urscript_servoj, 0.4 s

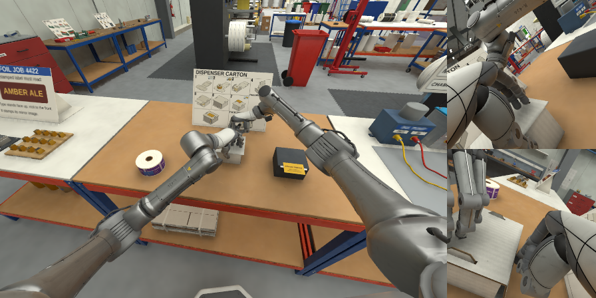R joints 62 30 -34 52 102 -75 -51, 762 -120 908, -16 31 -94, 30 92 25, 0, tips 22 47 87, 18 53 135, 7 47 80, -11 44 71. L joints 37 14 -43 105 24 -54 16, 647 -110 936, 29 -36 -89, -57 68 -46, 54, tips 11 -2 133, 25 -72 136, 7 -72 135, -10 -56 129. Torso joints 724. Base. Camera 139 -9 1426, 72 -7 -69, -9 -100 0
servoj([1.0777, 0.5149, -0.5998, 0.9046, 1.7751, -1.3151, -0.8847]) # right
rq_move(255) # right
set_thumb([0.022, 0.047, 0.087]) # right
set_index([0.018, 0.053, 0.135]) # right
set_middle([0.007, 0.047, 0.080]) # right
set_ring([-0.011, 0.044, 0.071]) # right
servoj([0.6480, 0.2391, -0.7438, 1.8393, 0.4231, -0.9447, 0.2728]) # left
rq_move(121) # left
set_thumb([0.011, -0.002, 0.133]) # left
set_index([0.025, -0.072, 0.136]) # left
set_middle([0.007, -0.072, 0.135]) # left
set_ring([-0.010, -0.056, 0.129]) # left
set_torso([0.724])
set_base([0.000, 0.000, 0.0000])

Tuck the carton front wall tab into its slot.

servoj([1.1066, 0.4948, -0.5921, 0.8190, 1.7820, -1.3441, -0.9393]) # right
set_index([0.018, 0.057, 0.136]) # right
servoj([0.6493, 0.2419, -0.7447, 1.8298, 0.4310, -0.9253, 0.2606]) # left
rq_move(128) # left
set_thumb([0.013, -0.004, 0.134]) # left
